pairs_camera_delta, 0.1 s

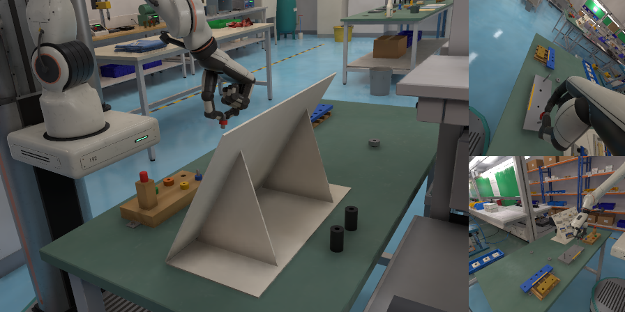R -25 -92 1146, -3 95 30, 79 -17 60, 0, tips 24 52 154, 27 79 156, 9 64 89, -14 61 80, -31 59 72. Base. Camera 465, -7 -92 -37

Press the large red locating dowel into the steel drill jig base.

position x=+35 y=-11 z=+39 rotation rx=-0.3 ry=+4.8 rz=+2.8 grip=+1 thumb thumb_x=+1 thumb_y=+8 thumb_z=-4 index index_x=+1 index_y=-9 index_z=-4 middle middle_x=+0 middle_y=+0 middle_z=+1 ring ring_x=+0 ring_y=+0 ring_z=+0 little little_x=+1 little_y=+0 little_z=+0 | base forward=+0 left=+0 turn_left=+0.0
